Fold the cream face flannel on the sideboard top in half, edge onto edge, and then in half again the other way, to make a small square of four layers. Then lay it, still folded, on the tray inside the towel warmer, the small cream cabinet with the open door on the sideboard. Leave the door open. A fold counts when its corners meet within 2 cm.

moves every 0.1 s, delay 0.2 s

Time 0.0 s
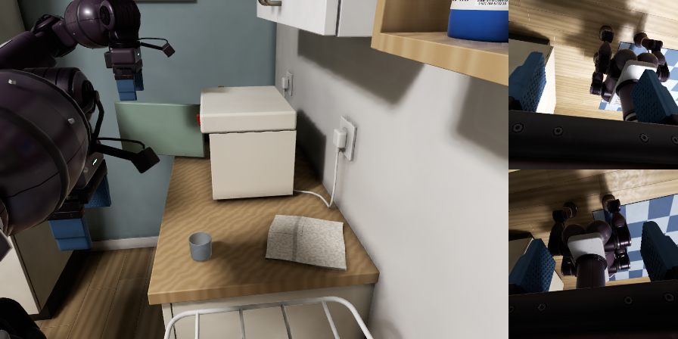C526 R440575354499600500512500401094e444539267 L423554467500600500513500401094e356524519

hold
R501504500e503509501 L501504500
R501513500500500501500e509525503 L502513501500500501500e504509501
R502523500500500502500e516540504 L504523501500500502500e503513500
R503529500500500502500e520547506 L504528501499500502500e498508497
R502529500e520547507 L501527500e491498492
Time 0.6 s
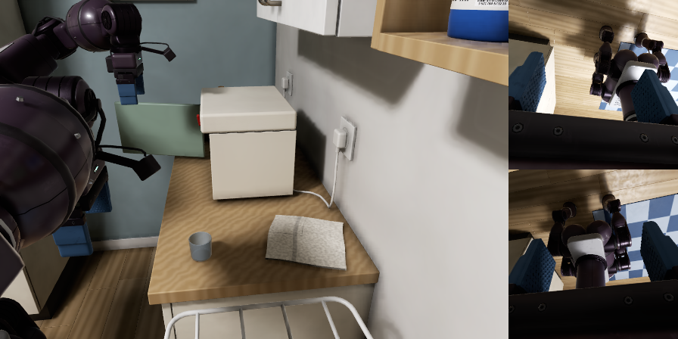C526 R440580354497600500512500401094e447549268 L424560468498600500513501401094e357527519

R499522500e518540507 L498522500e488491488
R498518500e516534507 L498518500e489490486
R499519500e515532507 L499518500e490493485
R499519500e515531508 L499518500500500499500e489496485
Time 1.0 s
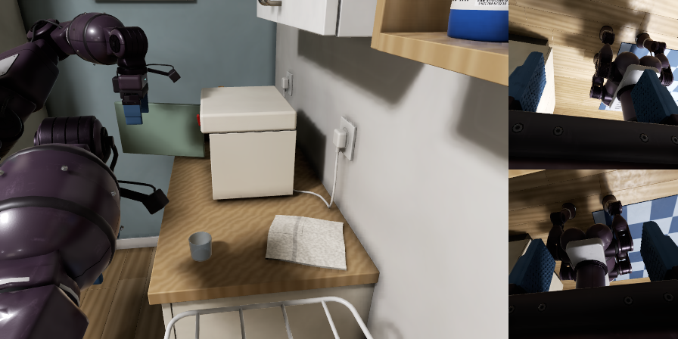C526 R440591354497600500512501401094e455567271 L424571467497600500513500401094e353525514

R499514500500500499500e514527508 L498514500e488499485
R499507500500500498500e514521509 L497507500501500498500e488502486
R499501500500500498500e508510506 L497501500e491501491
Le496499497
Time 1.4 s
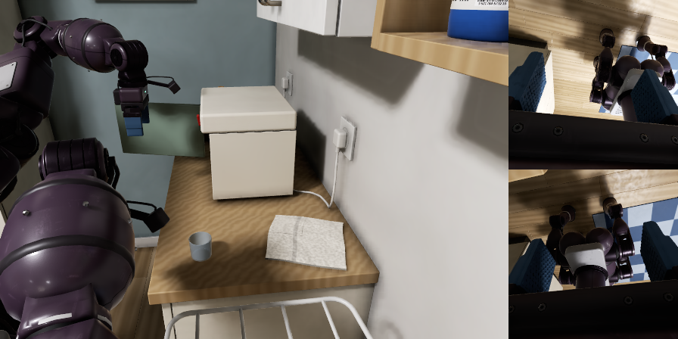C526 R440598354498600500513500401094e462579274 L423577467499600501513501401094e348525508

hold
L500502500
hold
R504500503
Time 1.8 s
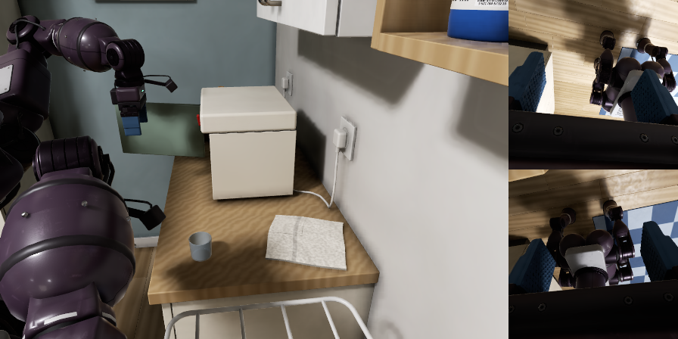C526 R440597354499600500513500401094e462579275 L423576467500600501513501401094e346525507

R519495515500499500500e503484507
R535493527500498500500e505469513
R542491532500498500500e506464517
R542490533500497500500e507469521
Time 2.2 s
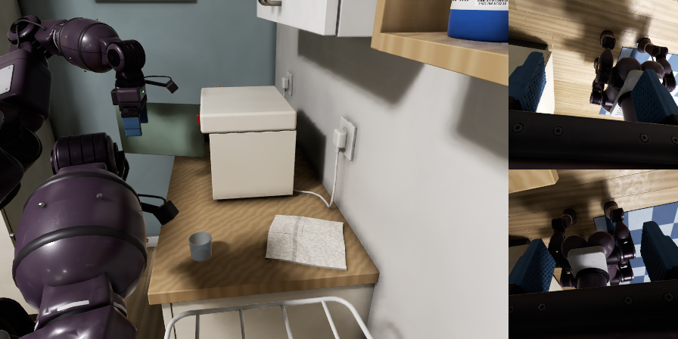C526 R448596360499600500514500401094e464573278 L423577467499600501513501401094e347525507

R543490532500497500500e508481526
R543490533500498500500e508490529
R543491533501498500500e507488532
R542491533501497499500e505484532
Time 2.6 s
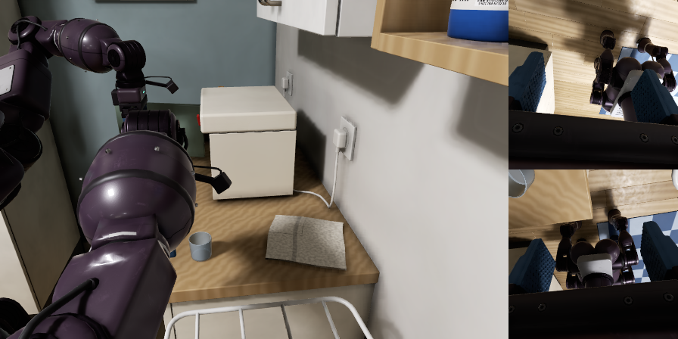C526 R467591374498600499518500402094e467564289 L423577467499600501513501401094e347525507

R542491532500497499500e505488535
R543490533500497499500e504493538
R543491533e503496541
R538492530501498499500e501494538
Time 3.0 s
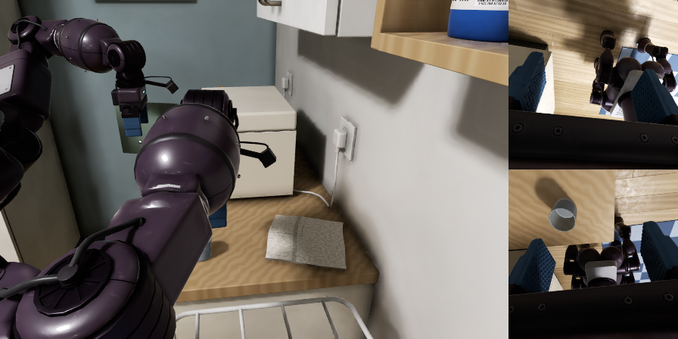C526 R485587388499600499522500402094e469558304 L423577467499600501513501401094e347525507

R522496518e500497523
hold
R501500500
R500501500500500500500 L500500500
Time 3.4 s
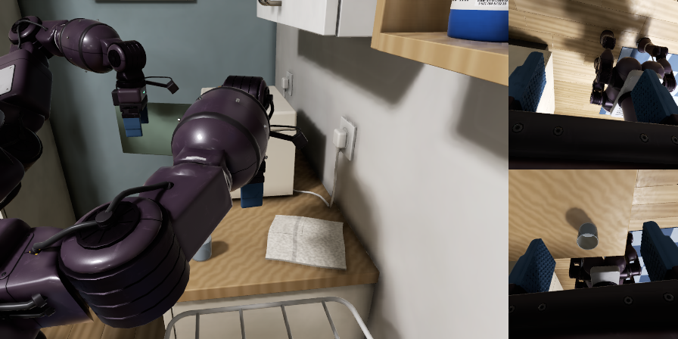C526 R496585396500600500523500403094e470557315 L423577467499600501513501401094e347525507

hold
hold
R502502500500501500492
R514515500500505500500
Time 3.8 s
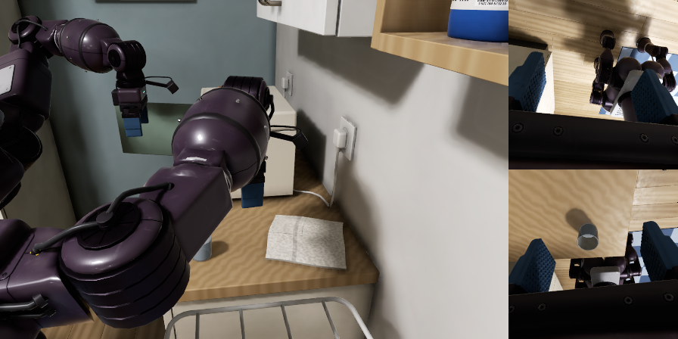C526 R496585396499600500523500403094e470557315 L423577467499600501513501401094e347525507

R527530500500510500484
R533537500500513500500
R532536500500514500484
R532535500500514500500
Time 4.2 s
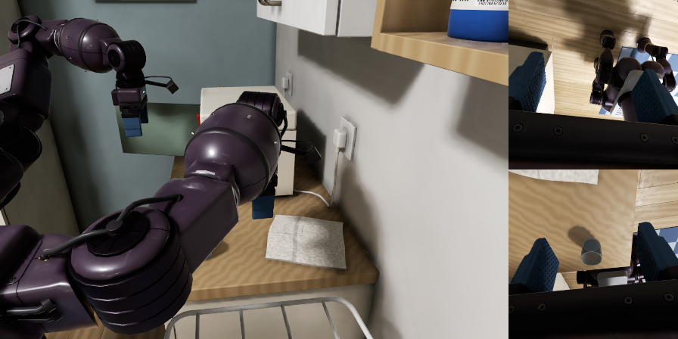C526 R507598396499600500508500400071e470563317 L423577467499600501513501401094e347525507

R533536499500513499491
R532537500500513499500e500515517
R528536500500512500500e499514518
R520531500500508499500
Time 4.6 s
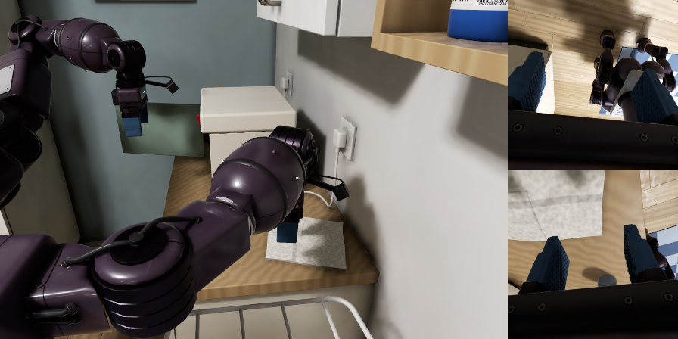C526 R519612396499600500490499400061e470571324 L423577467499600501513501401094e347525507

R511527500500505499500
R504521501
R501514501
R500507500
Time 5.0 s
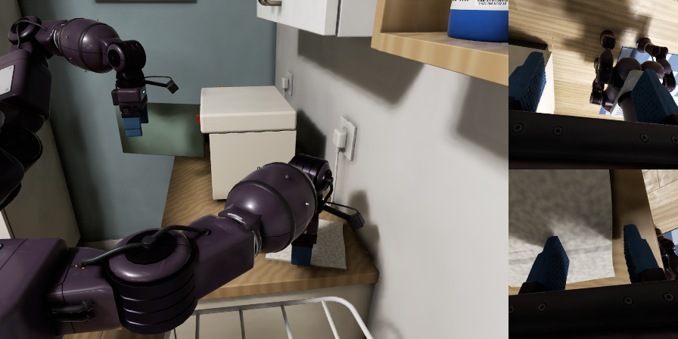C526 R525624396499600499481499402061e470577329 L423577467499600501513501401094e347525507

hold
R500505500
hold
R500505499500500500488
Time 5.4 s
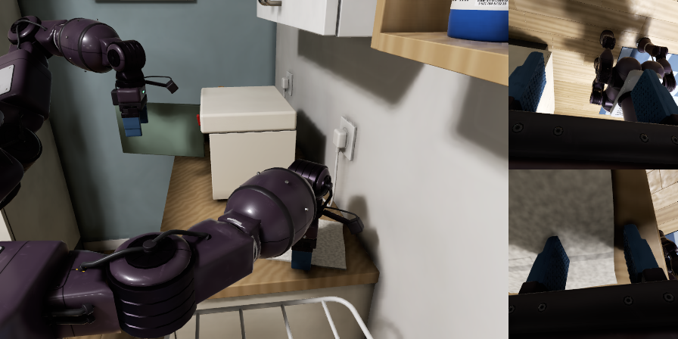C526 R525625396500600500481500402060e470577328 L423577467499600501513501401094e347525507

R500504497
R499503495499500501475
R499503493
R499503492498500501463
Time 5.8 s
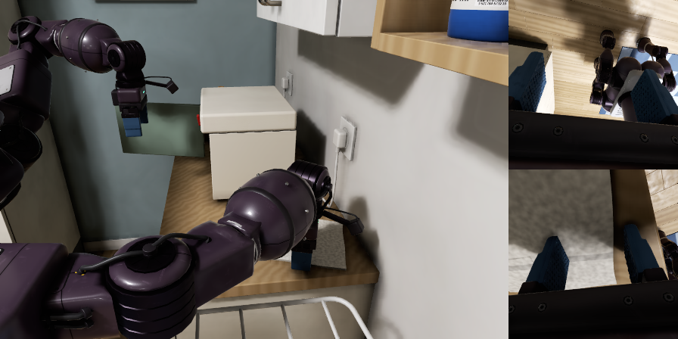C526 R525625395500600501481501402061e470577326 L423577467499600501513501401094e347525507

R499503492
R499503492499500500490
R499503492499500500490
R499503492499500501490
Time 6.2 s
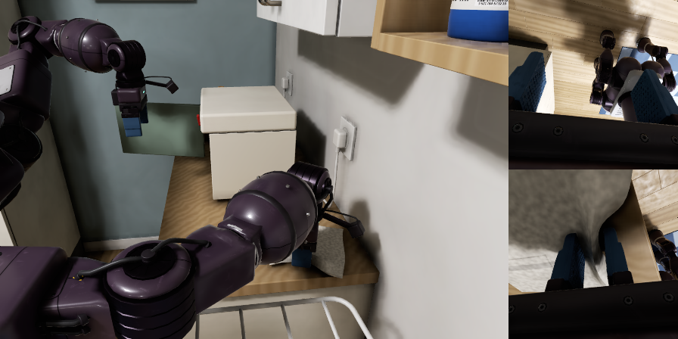C526 R524625392500600501481501402024e471577323 L423577467499600501513501401094e347525507

R498503493499500501490
R499503493
R499502495499500500493
R499500497499500500493
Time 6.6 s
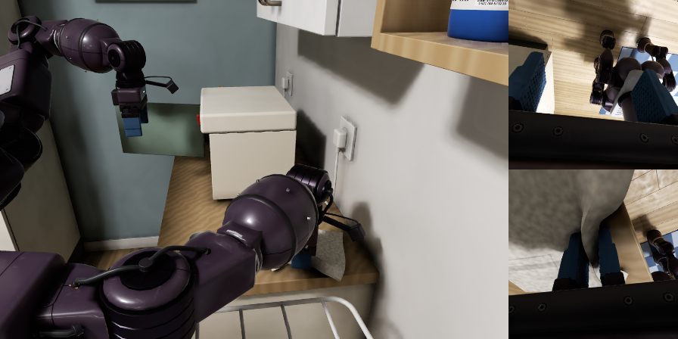C526 R524625390500600501481501402014e471578320 L423577467499600501513501401094e347525507

R495498498499500501493
R490495498
R483495499500500500494e500494486
R478495498
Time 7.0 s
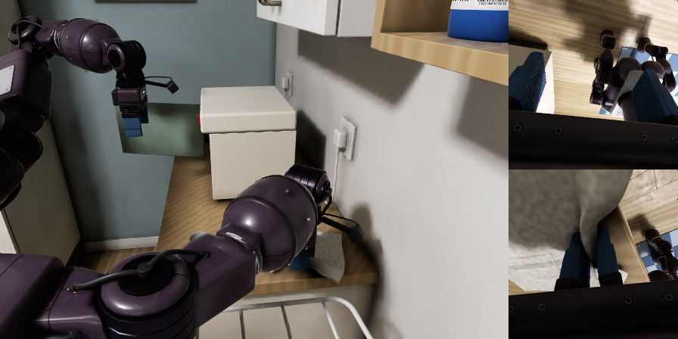C526 R522624389499600500481500402006e471577318 L423577467499600501513501401094e347525507

R475497498
R475499498500499500500
R474500498500499500490
R475499498
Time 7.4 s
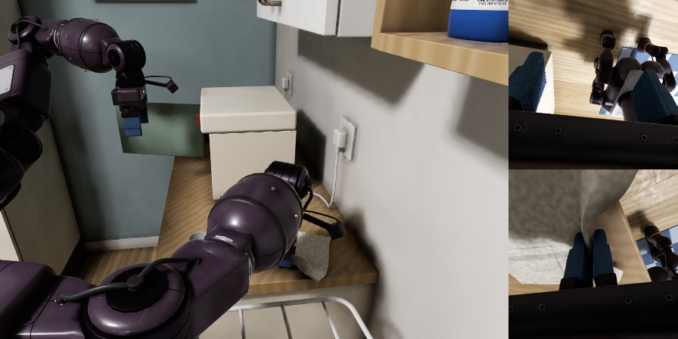C526 R511622388500600500482500402006e471576311 L423577467499600501513501401094e347525507

R485499498
hold
hold
hold
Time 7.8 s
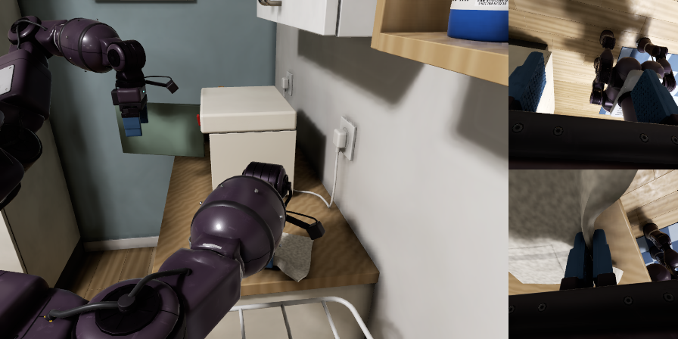C526 R504622387500600500482500402005e471576307 L423577467499600501513501401094e347525507

R502492508500503500500
R504485516499505501500
R504483521496504501500
R504487522494502501500e499487535
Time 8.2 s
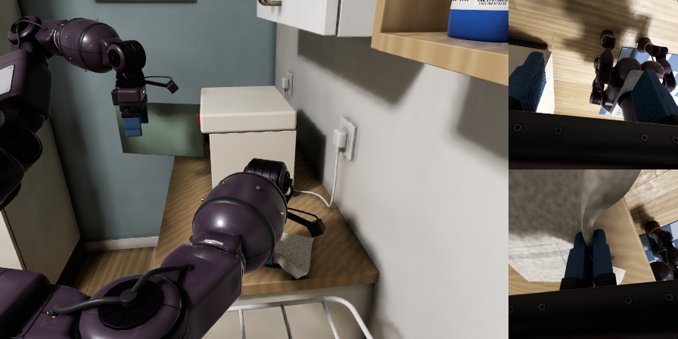C526 R505618391499600499478499402005e471575311 L423577467499600501513501401094e347525507

R506493523492500501500
R506500523491500502500
R504507521492500502500
R503510518494499501500
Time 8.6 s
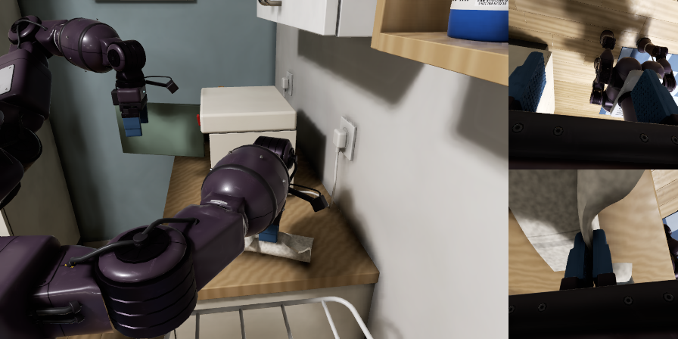C526 R508615401497599488477488403005e470571328 L423577467499600501513501401094e347525507

R503511514495499501500
R502511512495500501511
R502508507497500500500
R501502503499500500527
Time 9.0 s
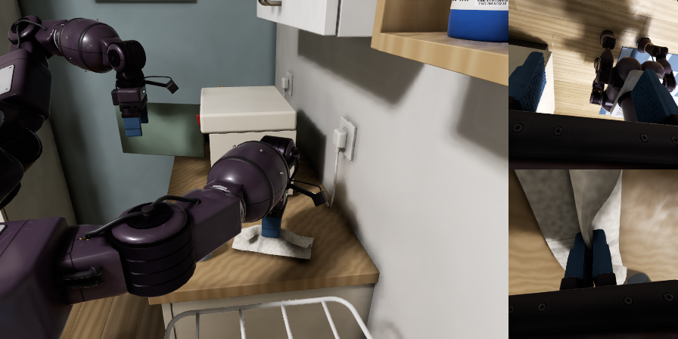C526 R509619407495598480478480404005e467573342 L423577467499600501513501401094e347525507

R501498501
R500497503500500500534
R500496502501500499500
R501492501503500499509
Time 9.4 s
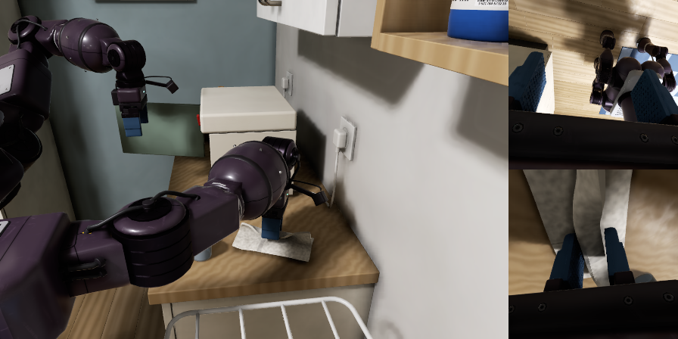C526 R509619409495598480478479405040e466573344 L423577467499600501513501401094e347525507

R501483500505499499500
R501477500507498499500
R503482499507493499500
R505491498505487500500e502494492
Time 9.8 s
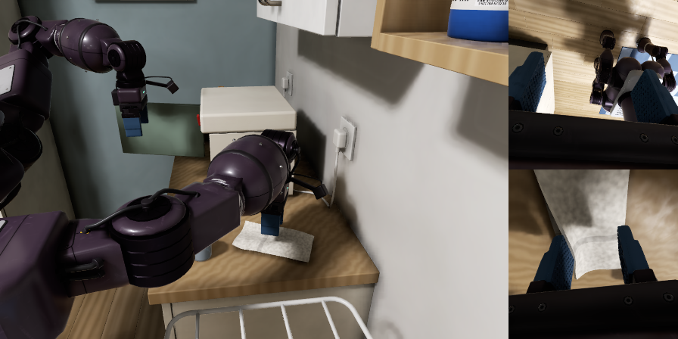C526 R510613409497599487480486403049e467570340 L423577467499600501513501401094e347525507

R506498499503484501500e501496496
R507500498502483501500
R507502497502482501500
R508501497502481501500
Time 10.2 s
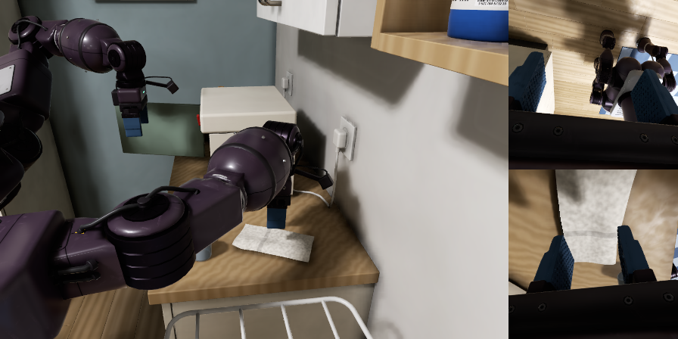C526 R512611408498600492502492400049e468569338 L423577467499600501513501401094e347525507

R507501498502481502500
R507502498502482502500
R507502497502482501500
R507501497502482501500
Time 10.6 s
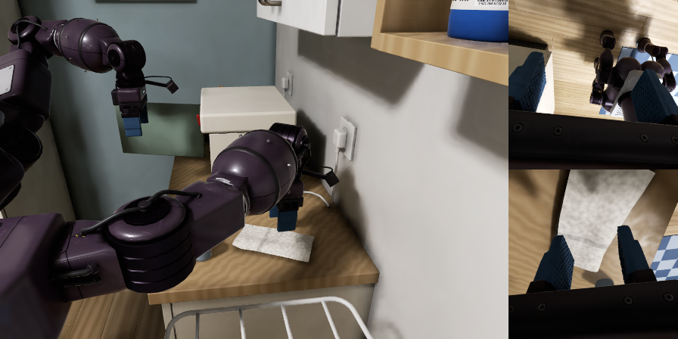C526 R515611407498600494530495405049e468570337 L423577467499600501513501401094e347525507

R507500498502481501500
R507501498502481501497
R508501497502482501500
R507501497502482501497e500498502
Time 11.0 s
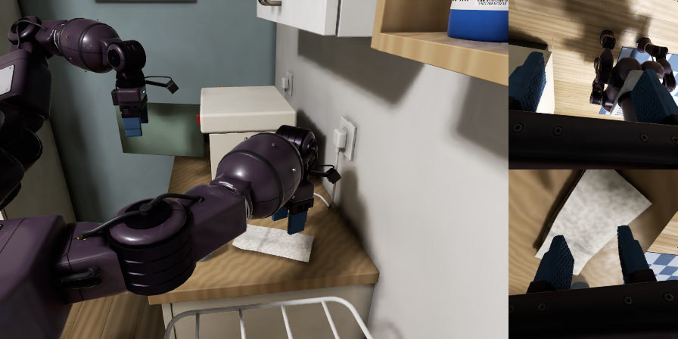C526 R519612406497600497556499417049e468570338 L423577467499600501513501401094e347525507

R507501498502482501500e499497502
R507501498502482501500
R507502498502481501500
R507502498502481501500
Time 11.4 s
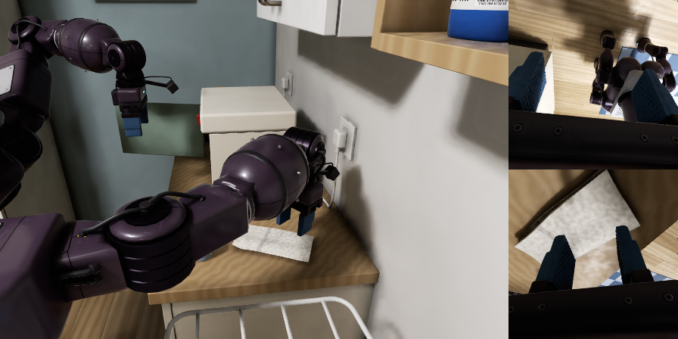C526 R522612405496600499577502436046e468570339 L423577467499600501513501401094e347525507

R507501497502482501500
R507501497502482501500
R507501497502482501500
R506501498502483501500
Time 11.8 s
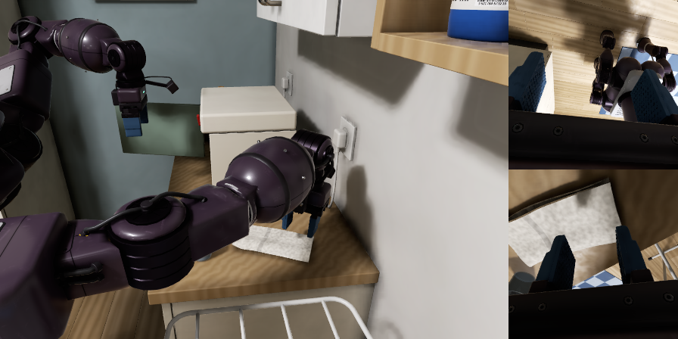C526 R525613403494600501593506464046e467571341 L423577467499600501513501401094e347525507

R504500499501489501500
hold
hold
hold
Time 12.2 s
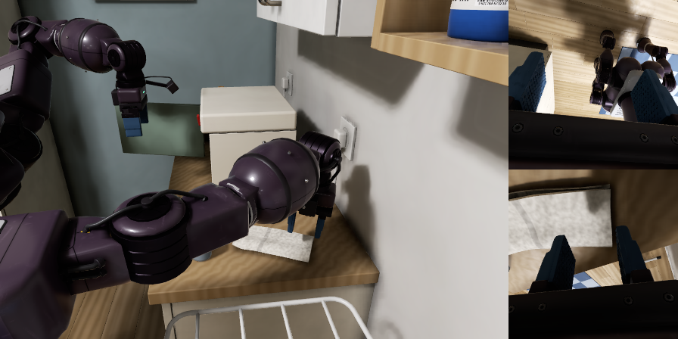C526 R527613403492600501597508476046e466571343 L423577467499600501513501401094e347525507

R504512498501502501495
R506523497501504502494
R506526497501504502500
R504520498500503501500
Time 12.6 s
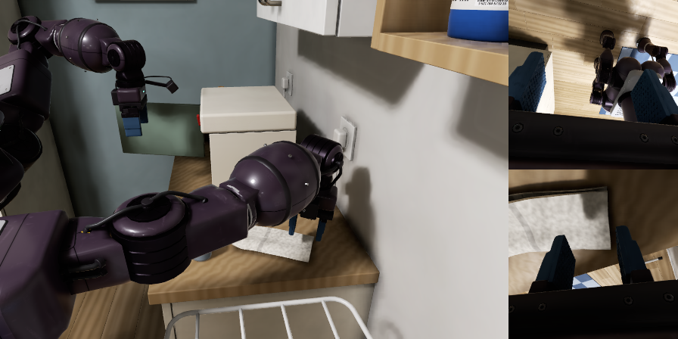C526 R528618402491600502596509473046e466574345 L423577467499600501513501401094e347525507

R502513499500502500500
R500510500
R500507500
hold
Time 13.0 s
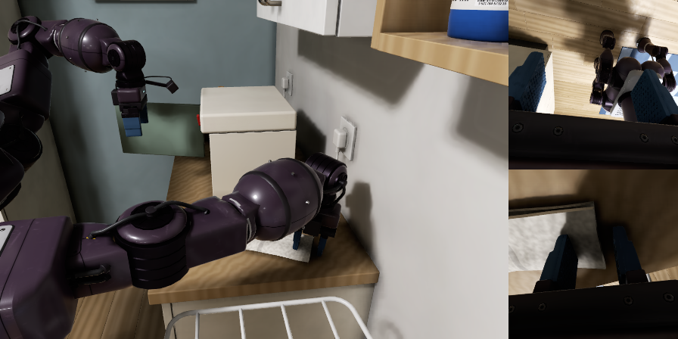C526 R529624402490599503595510471040e465577346 L423576467499600501513501401094e347525507

hold
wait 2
R499505500500500500492
R498505501500500500484
R498505501
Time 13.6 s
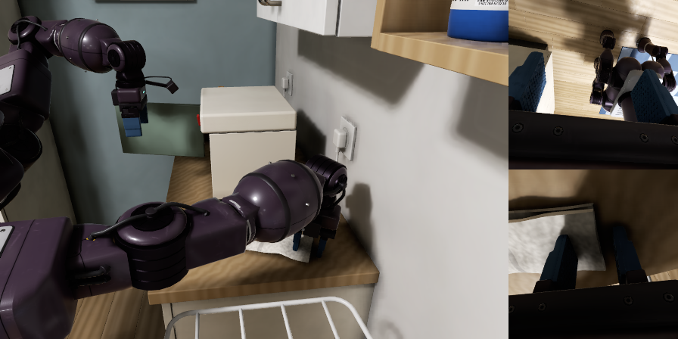C526 R529624402490599504595510471040e466577346 L423577467499600501513501401094e347525507

R497505501499500500476
R497505501
R498505500500500500478
R498506500500500500500
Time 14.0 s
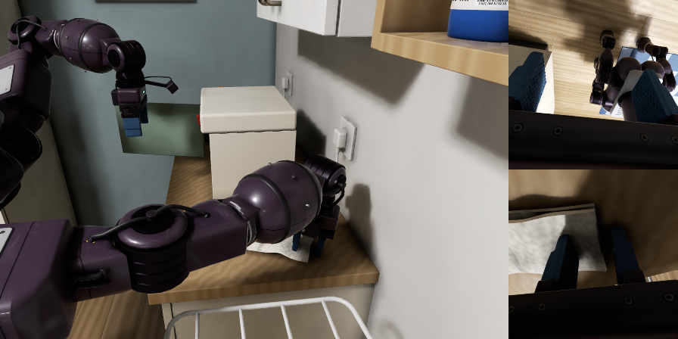C526 R528624402490599503595511471019e466578345 L423577467499600501513501401094e347525507

R496507502499500500494
R496507502499500500494
R495508502500499500494
R497507501500500500494
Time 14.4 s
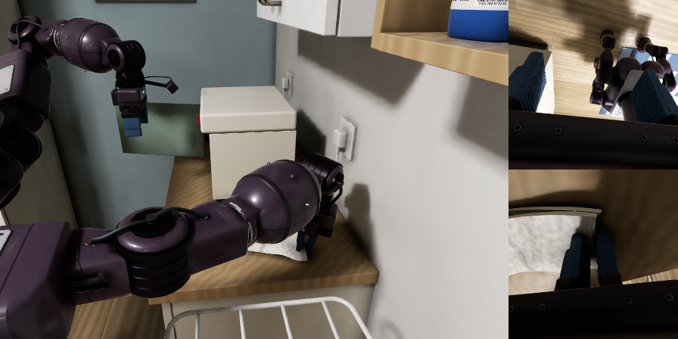C526 R527624402490599503595510470011e466578343 L423577467499600501513501401094e347525507

R498507501499500501495
R498505501499500500495e500498498
R497501501499500498495
R495492501498500494500
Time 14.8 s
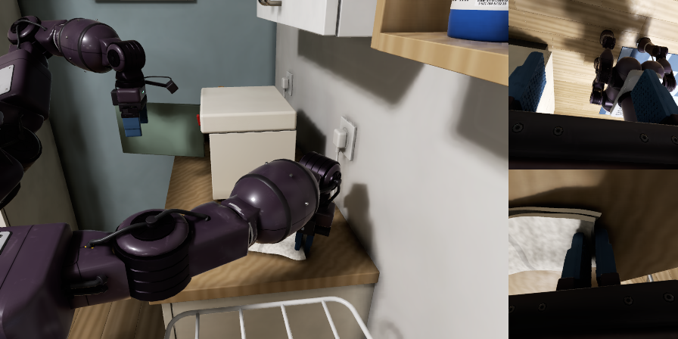C526 R526623402490599503595510470009e467577342 L423577467499600501513501401094e347525507

R495487502497500492500
R498490500498500494500
hold
hold
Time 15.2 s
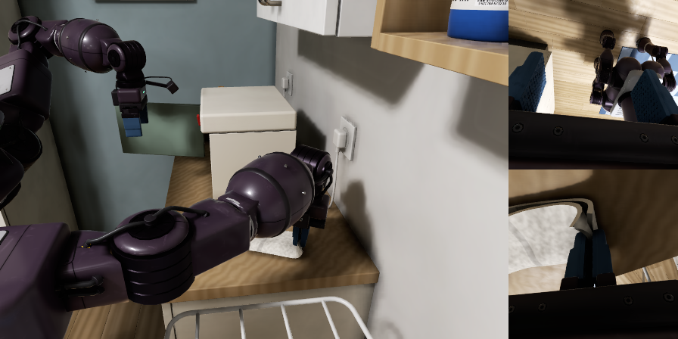C526 R525619403499600500595501470004e468574337 L423577467499600501513501401094e347525507

hold
hold
hold
R492493503497500493500
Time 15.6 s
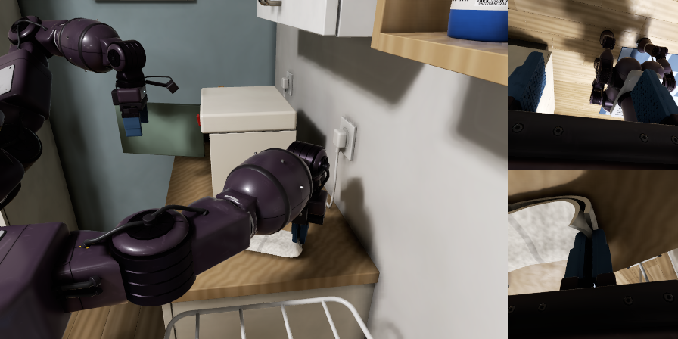C526 R525618403500600500595500470004e468573336 L423577467499600501513501401094e347525507

R485486505495500485500
R481483506495500482500
R481485505495500483500
R483491505495500484500e500484493
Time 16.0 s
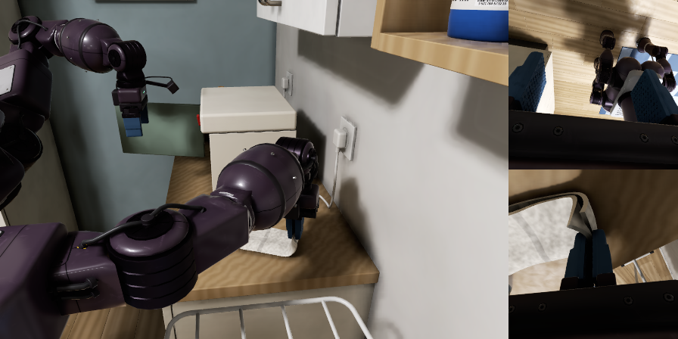C526 R520614404515599496594485471004e469569331 L423576467499600501513501401094e347525507

R484494505495500483500
R483497505495500483500
R483501505494500483490
R483503506494500484500
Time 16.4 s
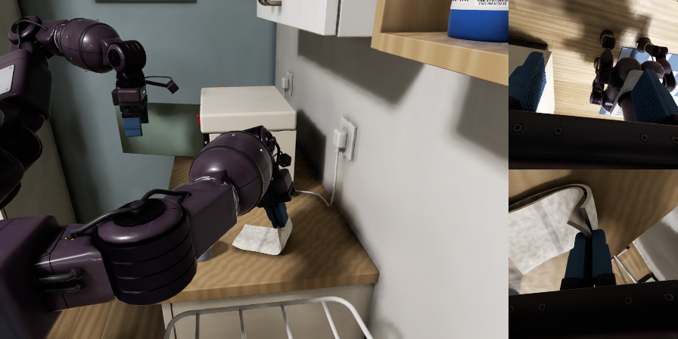C526 R512610407540591489587459473004e469563329 L423576467499600501513501401094e347525507

R481503507495500484500
R479505506495501485500
R478508507496501486500
R478510508496500487500e496499516
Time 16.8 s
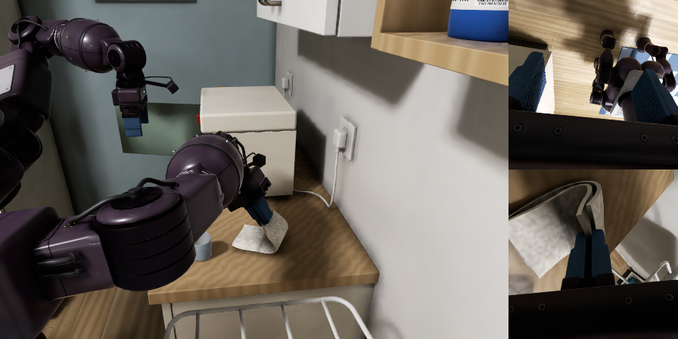C526 R504611409561577482574437477003e468562333 L423577467499600501513501401094e347525507

R479511506496500488500e496499517
R484512505497500490500
R489513504497500492500
R495508502
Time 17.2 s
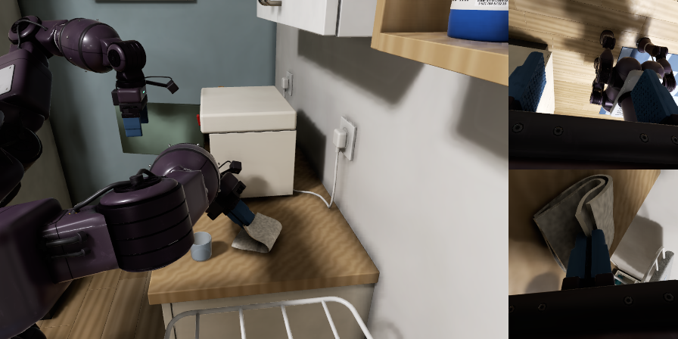C526 R495615412574563477560423481003e467562340 L423577467499600501513501401094e347525507

hold
hold
hold
hold
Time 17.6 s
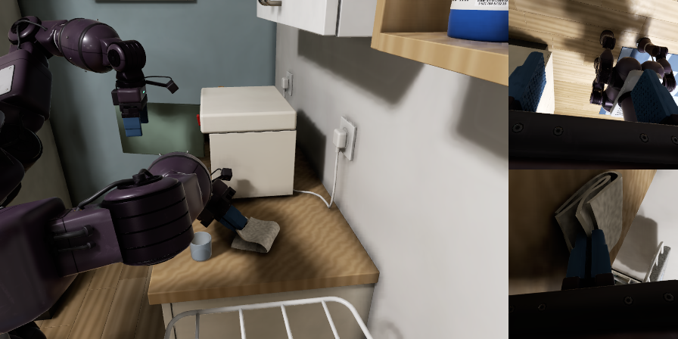C526 R493618413577559476556419483003e466563342 L423577467499600501513501401094e347525507

R500500500500500499500
R498500500
R494500502
R493500502500500500522
R496500501
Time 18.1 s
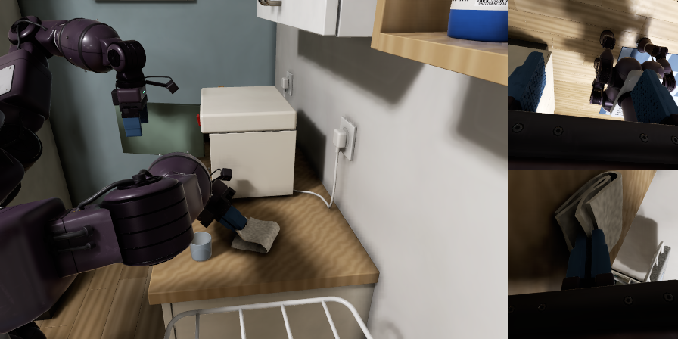C526 R492618413577559476556419483003e466563342 L423577467499600501513501401094e347525507

hold
hold
hold
hold
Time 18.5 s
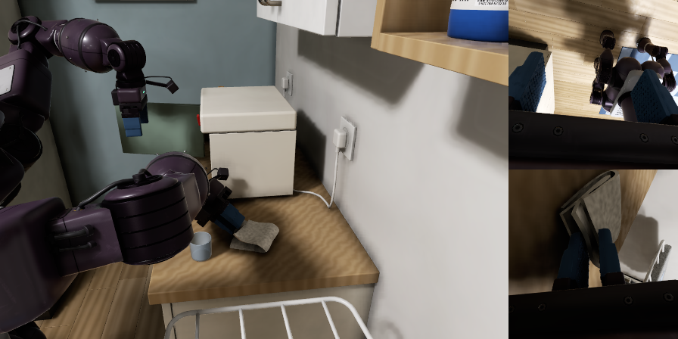C526 R491618413577559476556419483025e466564342 L423577467499600501513501401094e347525507

R495499502
R486497504
R481492504500500502500
R483486502501500504500
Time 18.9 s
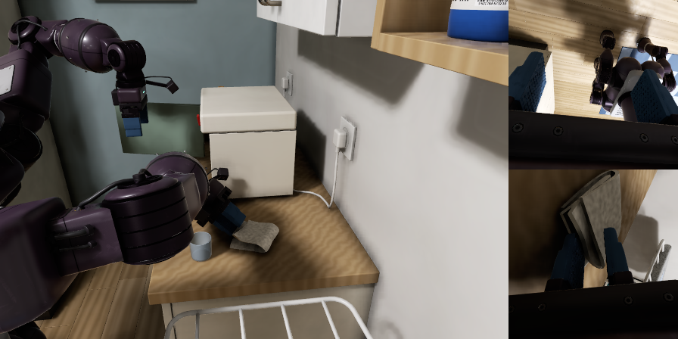C526 R489618414577559476556419483025e466563343 L423577467499600501513501401094e347525507

R488477496503500508500e501485490
R492468489504500513500
R494467479505502515512
R494476467505505514500
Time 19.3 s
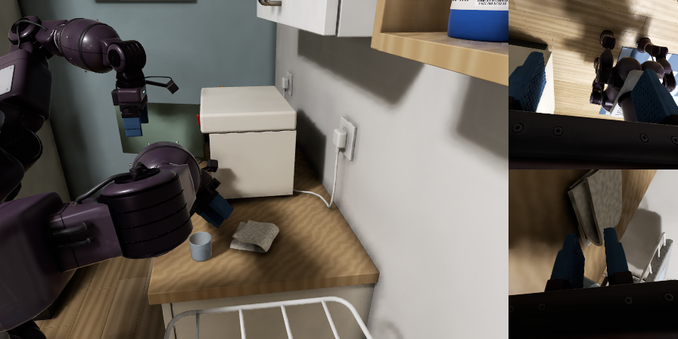C526 R483610413572566478563425480025e466558339 L423577467499600501513501401094e347525507

R494485458505507512526e506492456
R493490453505508511500e502483452
R491491450505509510540e499483450
R491492449505510510500
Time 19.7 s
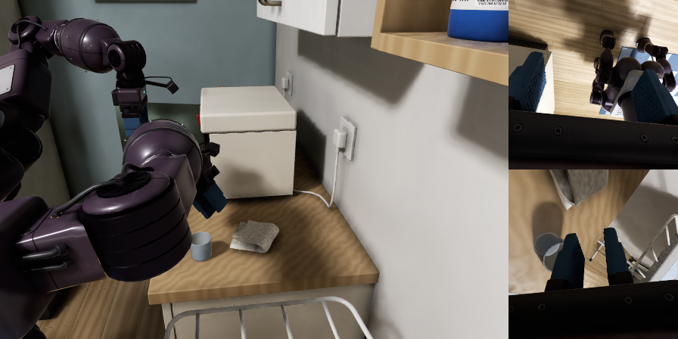C526 R480600399556581479575441470028e469553320 L423577467499600501513501401094e347525507

R492493449505510511529
R492493450505510511500
R491492450505510510515e489499446
R491492449505510511500e485499447
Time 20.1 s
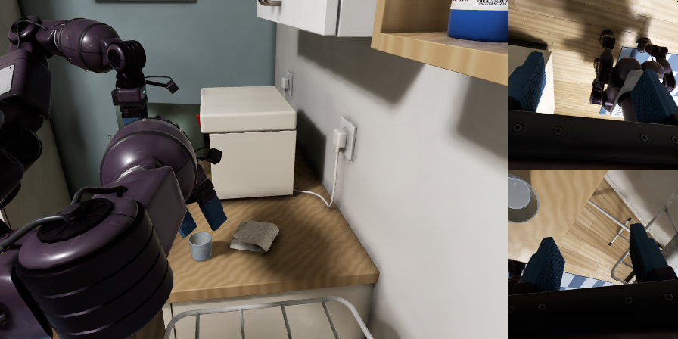C526 R475596374537591480577458453079e467551297 L423577467499600501513501401094e347525507

R494494461504508509500e486499458
R497498481
hold
hold
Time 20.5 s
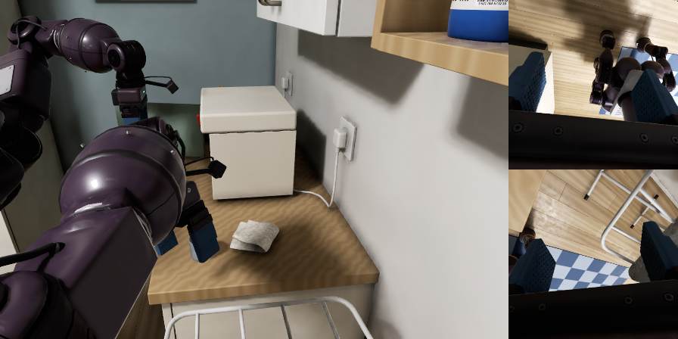C526 R473593359525595482576469443094e461551280 L423576467499600501513501401094e347525507

hold
hold
hold
R500495500e500502501 L499496500500500499500e497497499
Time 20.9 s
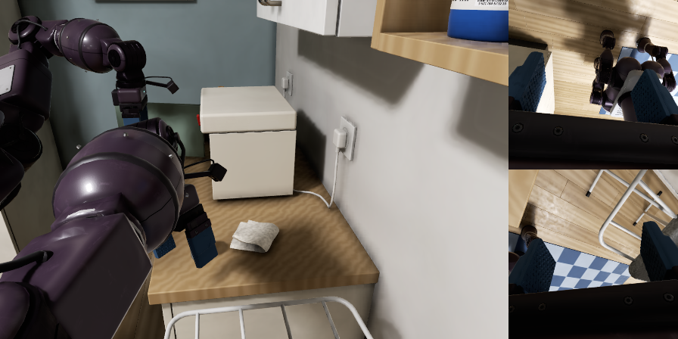C526 R472593358525595482576469443094e462551280 L423577467499600501513501401094e347525507

R500488500500500499500e499502501 L499489500e496492500
R499481500e496496501 L498482500500500499500e497486501
R498477500500500499500e493490501 L498478499500500499500e498484503
R498473500500500499500e491486501 L498474500500500499500e498484504
